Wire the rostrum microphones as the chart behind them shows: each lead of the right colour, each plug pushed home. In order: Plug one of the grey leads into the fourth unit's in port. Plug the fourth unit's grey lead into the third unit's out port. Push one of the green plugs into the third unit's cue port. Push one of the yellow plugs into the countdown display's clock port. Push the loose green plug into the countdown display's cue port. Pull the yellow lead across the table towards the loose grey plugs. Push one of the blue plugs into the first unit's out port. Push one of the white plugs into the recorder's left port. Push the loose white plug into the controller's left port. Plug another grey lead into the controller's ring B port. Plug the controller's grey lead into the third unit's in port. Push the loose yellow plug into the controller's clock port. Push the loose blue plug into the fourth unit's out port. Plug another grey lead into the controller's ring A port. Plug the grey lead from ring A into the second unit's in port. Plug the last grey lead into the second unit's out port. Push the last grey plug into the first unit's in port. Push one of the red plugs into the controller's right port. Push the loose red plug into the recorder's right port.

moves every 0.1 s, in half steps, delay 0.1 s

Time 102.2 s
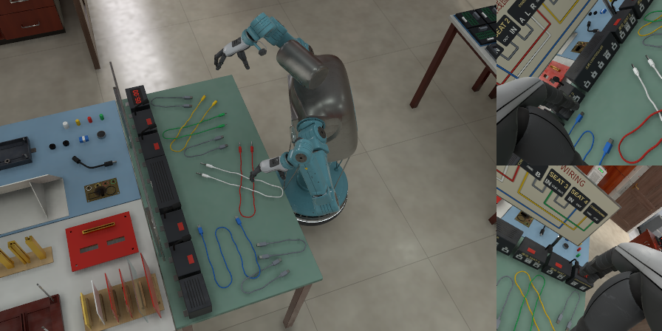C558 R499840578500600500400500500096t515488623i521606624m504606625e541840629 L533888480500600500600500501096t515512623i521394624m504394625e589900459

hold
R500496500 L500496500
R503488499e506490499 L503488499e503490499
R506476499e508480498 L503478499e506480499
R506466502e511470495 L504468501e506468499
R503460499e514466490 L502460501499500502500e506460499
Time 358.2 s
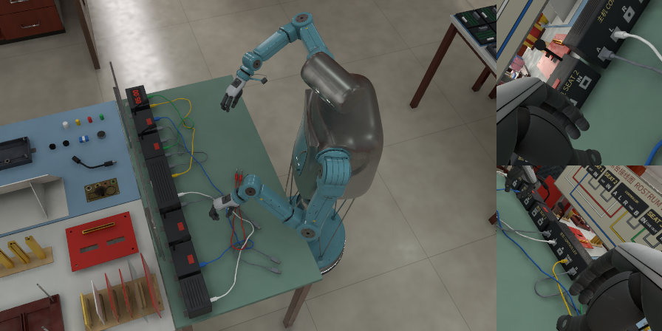C558 R497908582480596478436471429027t516526624i521568625m504568625e577852651 L495931459500599485598503521026t515474624i521433625m504433625e579916442

L587508468503442499500e564506520
L580512468503442499500e561504527
L576514467503442499500
L566514470503446499500
L541512482501466498500
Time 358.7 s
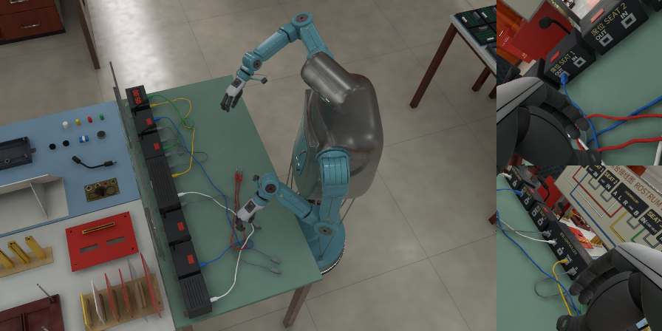C558 R497908582480596478436471429027t516526624i521568625m504568625e577852651 L517933451505599491573503568026t515474624i521433625m504433625e596916449

hold
hold
hold
L500500500
hold
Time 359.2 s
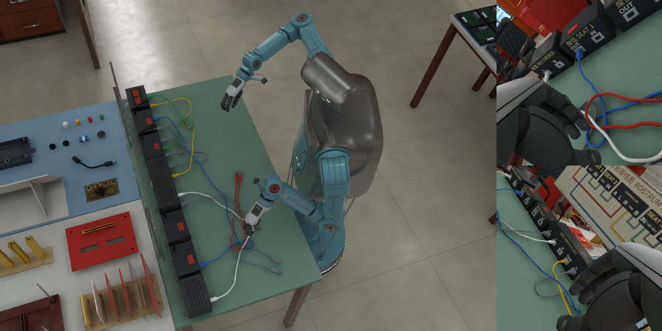C558 R497908582480596478436471429027t516526624i521568625m504568625e577852651 L520934449506599492566502575026t515474624i521433625m504433625e597916450

B497501495
B490504481
B481509464
B475512452
B474512451
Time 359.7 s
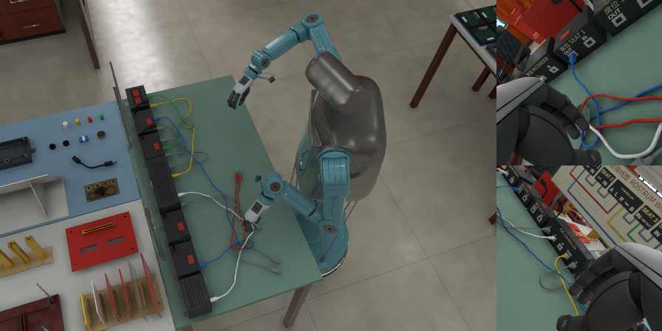C558 R511908588478596480430471435027t516526624i521568625m504568625e598852649 L521934454506599491573502568026t515474624i521433625m504433625e598916447

B478510459
B487506476
hold
hold
hold
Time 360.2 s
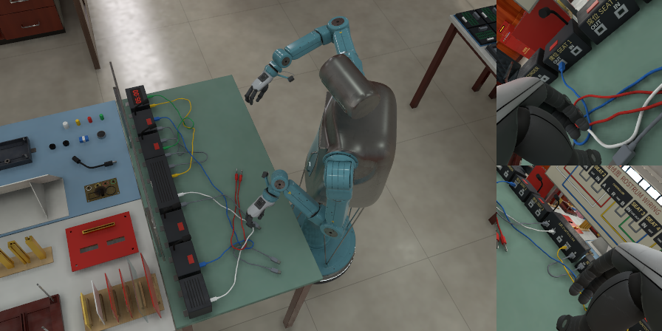C558 R523908592477596482425471441027t516526624i521568625m504568625e614852646 L522934457505599491578502562026t515474624i521433625m504433625e598916444

hold
hold
hold
hold
L502524511503492502500t500498500
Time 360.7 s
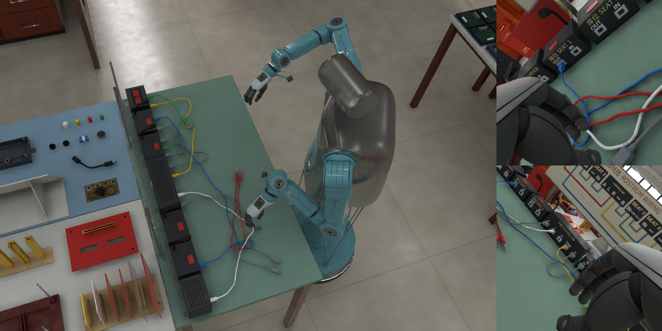C558 R523908592477596482425471441027t516526624i521568625m504568625e614852646 L522934457505599491578502562026t515474624i521433625m504433625e598916444

L505548521507486505500t500494499i500502500m500501500
L506554519507488505500t500499500i500501500
L505550513504492505500t500497499i500501500
L503540507t501492498i500504499m500502499e510498492
L502530504502498501500t500501500i500501500m500501500e498498482
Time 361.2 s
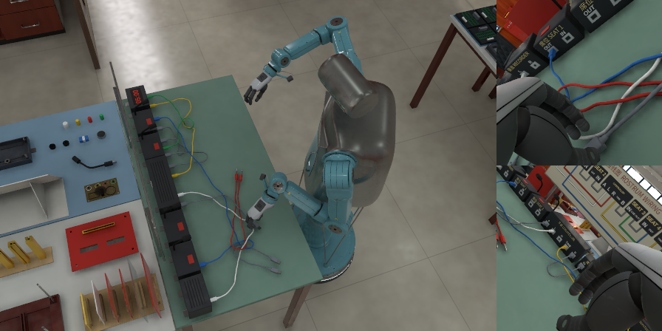C558 R523908592477596482425471441027t516526624i521568625m504568625e614852646 L524947461502600495573502569019t515468623i521435625m504434625e604916447

L505516506e495498482
L510504510e498498489
L514500512t500503501e502498497
L514500512
hold
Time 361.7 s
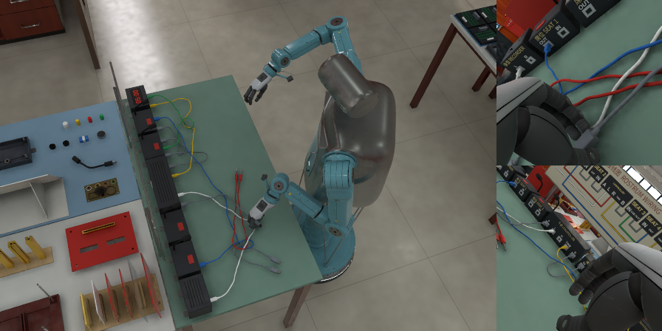C558 R523908592477596482425471441027t516526624i521568625m504568625e614852646 L526949464502600495572502569022t515472624i521434625m504435625e604915444

hold
L498506499i501501500
L497510498
hold
hold
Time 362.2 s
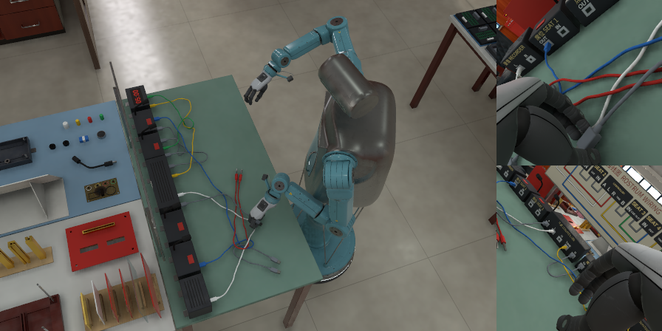C558 R523908592477596482425471441027t516526624i521568625m504568625e614852646 L526949463502600495572502569022t515472625i521436625m504435625e604915444

Li500499501
hold
L499506502
L498506503499494497500i500498501
L495506507499486497500
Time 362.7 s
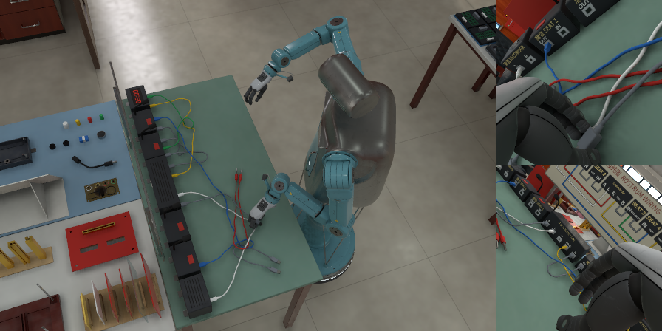C558 R523908592477596482425471441027t516526624i521568625m504568625e614852646 L526949464502600495571502570022t515472625i521436625m504435625e604915445

L494506508501484498500i501497501
L492506509500484500500t500497500i501501501m500501501
L494506508500490500500t500494500i501505500m500504500
L497506505501496498500i500505500m500505500
Lt500495500i500502500m500505500
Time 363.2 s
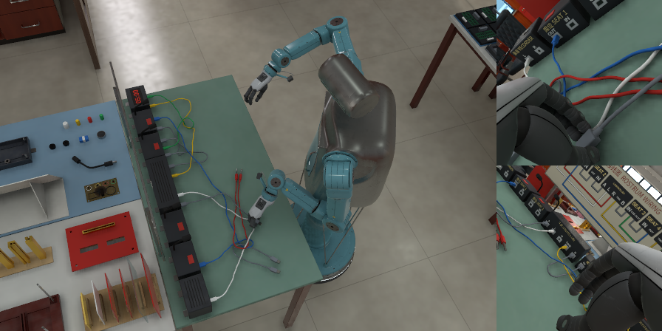C558 R523908592477596482425471441027t516526624i521568625m504568625e614852646 L524949464502600495563503578015t515468625i521438626m504438625e601916451

Lt500499500m500505500
Lt500496499i500504499m500501500
Lt501488496i500510497m500503498
Lt502482494i500514496m500505497
Lt502480493i500515495m500507497
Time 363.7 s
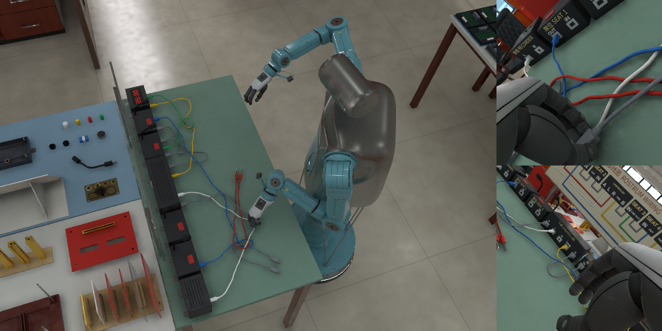C558 R523908592477596482425471441027t516526624i521568625m504568625e614852646 L524949464503600495562503578011t515465624i521438626m504439625e601916451

hold
hold
hold
hold
L494480505501514498500t502477490i499518493m501509496
L484452509501530498500t503475490i499519493
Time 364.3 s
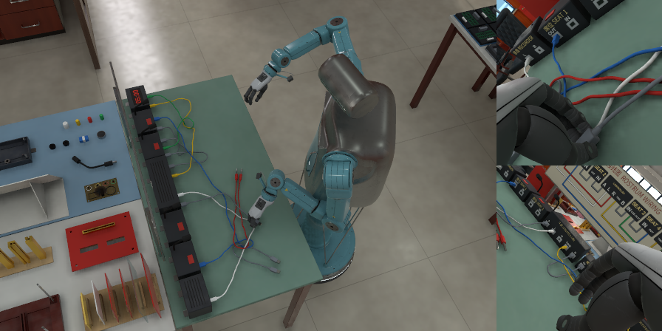C558 R523908592477596482425471441027t516526624i521568625m504568625e614852646 L524949465503600495563502577011t515465624i521439626m504439625e601916450

L472442505500542500500e467502463
L462452503498550499500e457500454
L454468503498554499500
L452480503498554499500
L449488504498554499500
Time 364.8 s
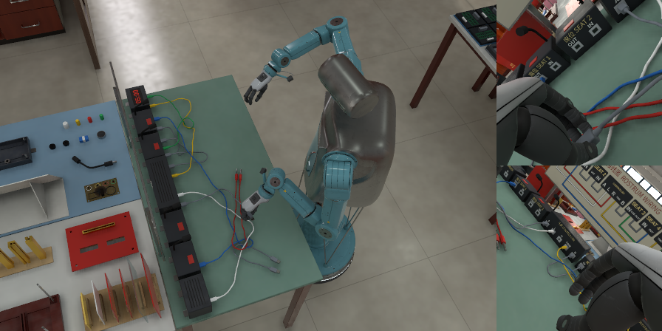C558 R523908592477596482425471441027t516526624i521568625m504568625e614852646 L515937466501600493590502544010t515465624i522440626m505439625e591916439

L447496503500554500500
L447500500500554500500
L448500501500554500500
L447500503500554500500
L447502503500556500500
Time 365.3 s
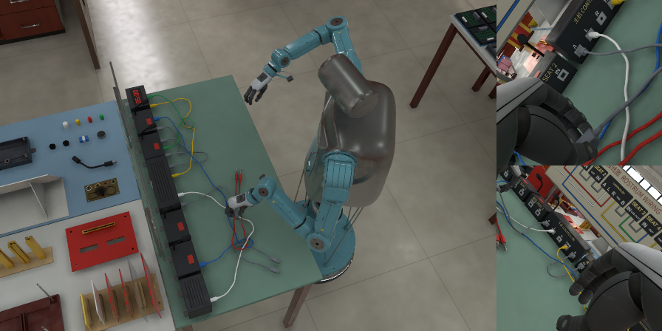C558 R523908592477596482425471441027t516526624i521568625m504568625e614852646 L501936467498600491600502495010t515465624i522440626m505439625e579912425

L447502503499556502500
L447502503499554502500
L447502503500554500500
L447500500500554500500
L447500500500554500500
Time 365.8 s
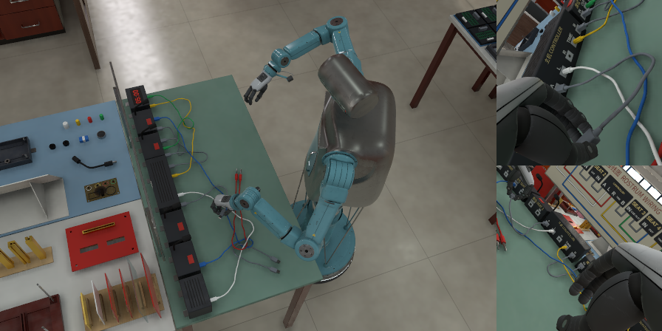C558 R523908592477596482425471441027t516526624i521568625m504568625e614852646 L487937467494599492585501447010t515465624i522440626m505439625e565903415

L446504502499554502500
L442506499499554502500
L440510496500554500500
L432518490502554501500
L429524490501550503500
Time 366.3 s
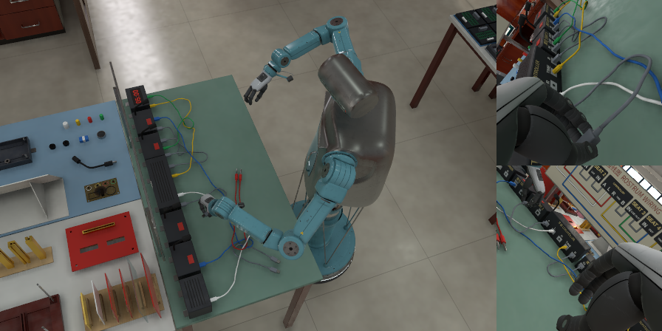C558 R523908592477596482425471441027t516526624i521568625m504568625e614852646 L471938467490599495549501413010t515465624i522440626m505439625e547894416

L441524491501536503500
L460522492500522500500
L480514494500510500500
L492504497499504502500
hold
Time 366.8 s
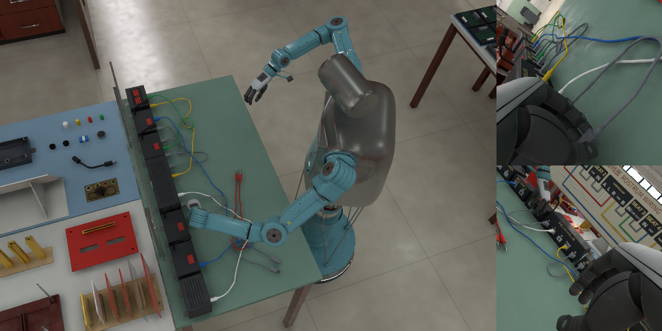C558 R523908592477596482425471441027t516526624i521568625m504568625e614852646 L460943465488599499526502404010t515465624i522440626m505439625e537890425

hold
L497502498503498499500
L495504497505496496500
L493502495505496496500
L492500497
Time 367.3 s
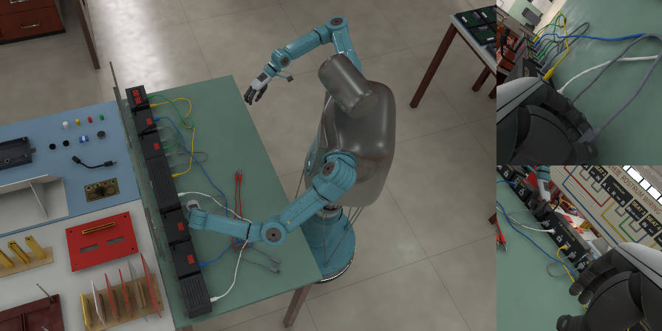C558 R523908592477596482425471441027t516526624i521568625m504568625e614852646 L459944464490599501528503404010t515465624i522440626m505439625e536889426

L494500498
L496500499
L494500498
L492500497
L492500497
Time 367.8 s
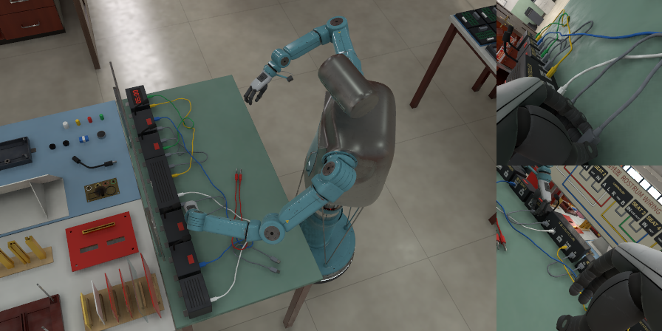C558 R523908592477596482425471441027t516526624i521568625m504568625e614852646 L457944464490599501528504404010t515465624i522440626m505439625e534888427

L492500497
hold
hold
hold
L492500494t502474489i498519492
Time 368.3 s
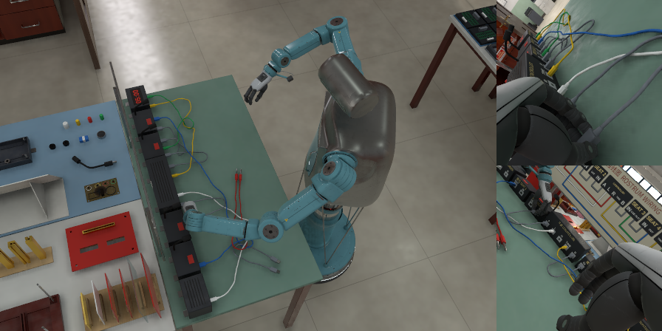C558 R523908592477596482425471441027t516526624i521568625m504568625e614852646 L456944464490599501528504404010t516465624i522440626m505440625e534888427

L486500493
L484500492
L483500489
L480500486
L480500486
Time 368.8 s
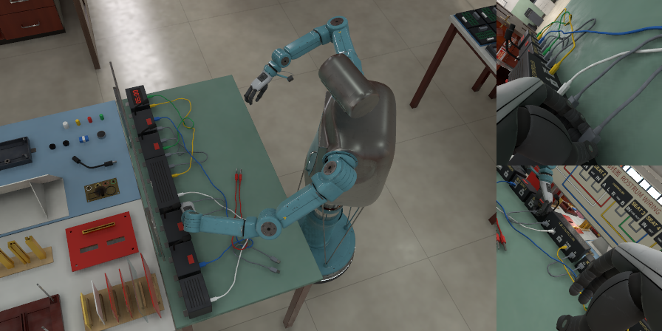C558 R524908592477596482425470441027t516526624i521568625m504568625e614852646 L454944463491600502528504404010t516465624i520440626m505440625e531886430

hold
hold
hold
L492500494499498502500t501486495i500510496m499505498
L500500500500500500500t499500500i500501500m500501500
L500500500t500501500i500499500m500499500
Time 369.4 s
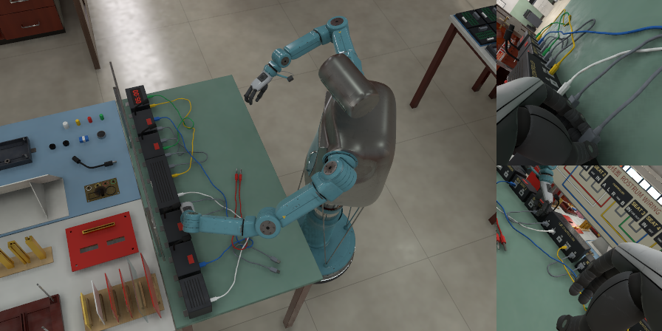C558 R523908592477596482425470441027t516526624i521568625m504568625e614852646 L454944463491600502526504404011t516466624i521439626m505440625e531886430

L501496498500498500500t500501500i500498500m500498500
L515468496500492500500t501501500i500498500m500497500
L532440488500484500500t501502500i500498500m500497500
L555442469499468502500t500507500i500494500m500494500
L569460455499454502500t499503500i500499500m499499500
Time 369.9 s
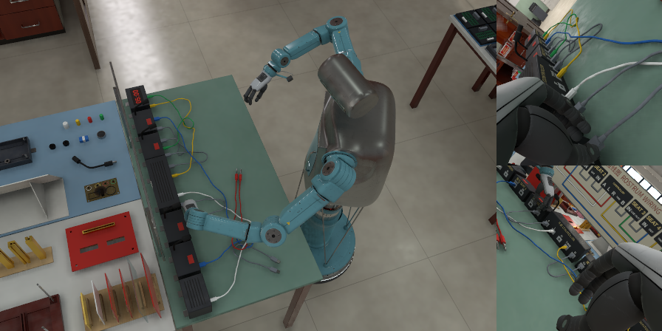C558 R523908592477596482425470441027t516526624i521568625m504568625e614852646 L460934460490599500539504408019t517469625i521435626m505435625e540889418

L572480447500446500500t499504500i500497500m499498500
L569494445500444500500t499502500m499499500
L565500443500444500500
L565500443500446500500
L564500445497446501500e582500464
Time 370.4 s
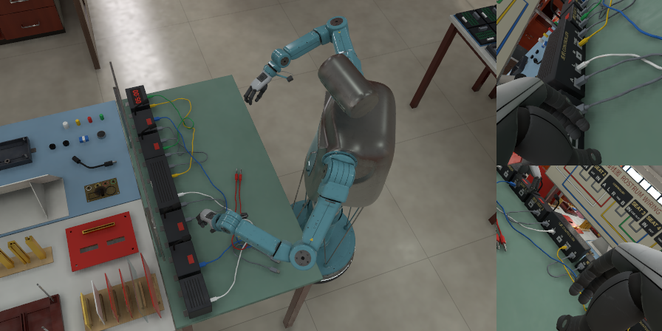C558 R523908592477596482425470441027t516526624i521568625m504568625e614852646 L479932445490599494578504438026t515473624i521432626m504433625e565889399

L564502445497444501500
L564502445498444499500
L563500443498444499500
L564500442497444498500
L564502442497444498500
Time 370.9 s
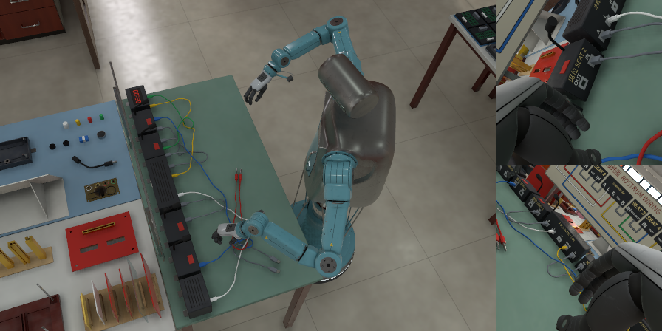C558 R523908592477596482425470441027t516526624i521568625m504568625e614852646 L496931430494599489599504484026t515473625i521432626m504433625e586891396

L564502442497444498500
L564502442497444498500
L565504440497444498500
L567504441498442496500
L565504443498442496500
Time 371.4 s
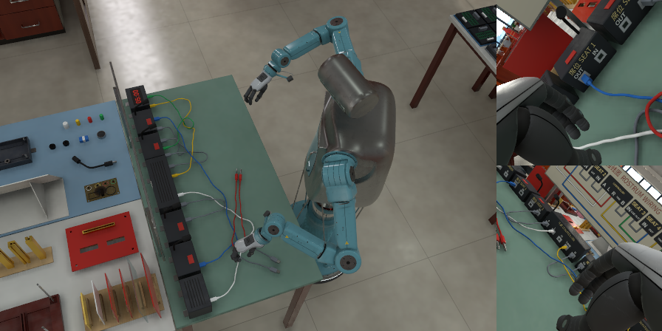C558 R523908592477596482425470441027t516526624i521568625m504568625e614852646 L514931414502599486594503535026t515473625i521432626m504433625e603896403

L564506442498444496500
L564510442498444496500
L564514442498444496500
L562516445499446494500
L557518452501452496500
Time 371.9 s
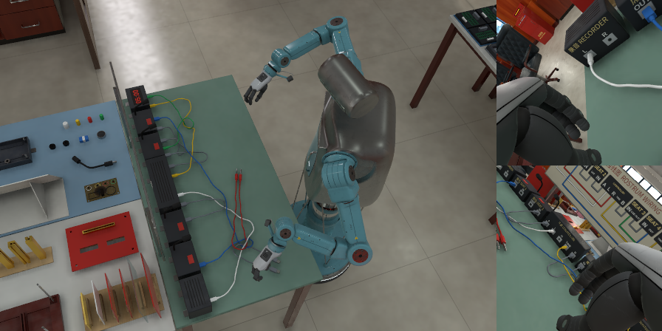C558 R523908592477596482425471441027t516526624i521568625m504568625e614852646 L531933399510599488565503576026t515473625i521432626m504433625e613900412

L536514472499470497500
L514506490499488497500
hold
hold
hold
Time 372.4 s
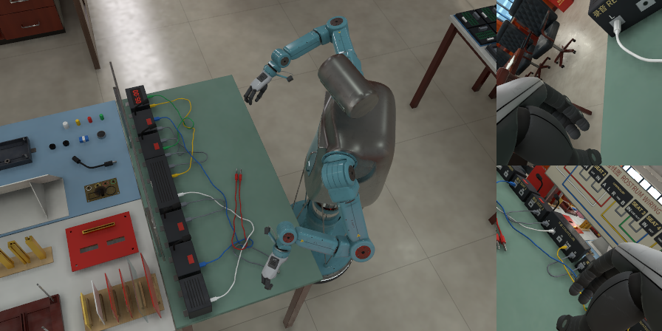C558 R523908592477596482425471441027t516526624i521568625m504568625e614852646 L536934395513599489554502584026t515473625i521432626m504433625e615901414

hold
B503497503
B511488512
B522477524
B531469533
B535465538
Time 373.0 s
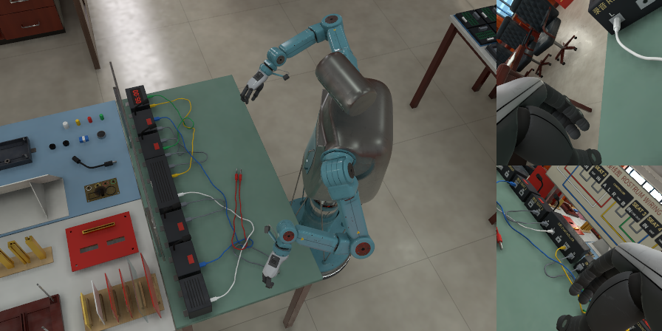C558 R514907595478596481428471437027t516526624i521568625m504568625e599852656 L537934399514599490550502587026t515473625i521432626m504433625e614901425

B535465538
B530469532
B521478522
B509491511
L503502495
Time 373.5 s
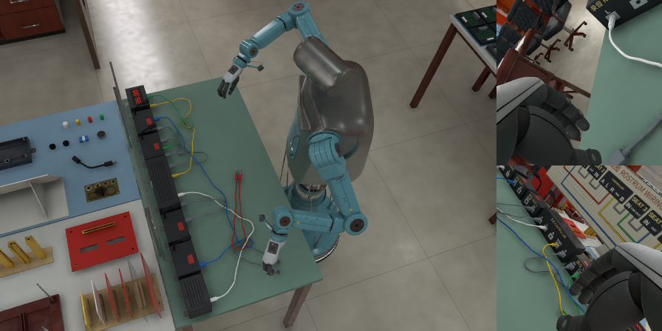C558 R492908603481596478436471429027t516526624i521568625m504568625e572852671 L537934411515598491539502592026t515473625i521432626m504433625e612901442

hold
hold
hold
hold
hold
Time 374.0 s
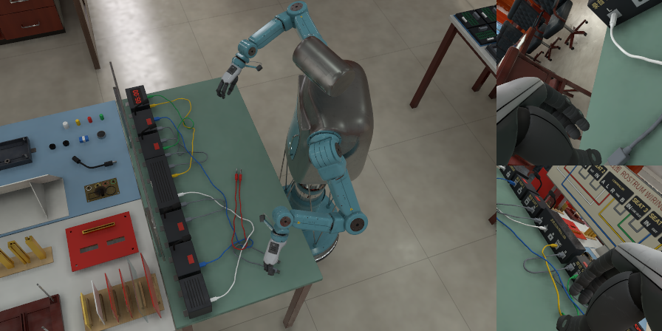C558 R492908602480596478436471429027t516526624i521568625m504568625e573852670 L538934409515598492539502592026t515473625i521432626m504433625e612901441

hold
hold
L504524505
L506550509
L506560509
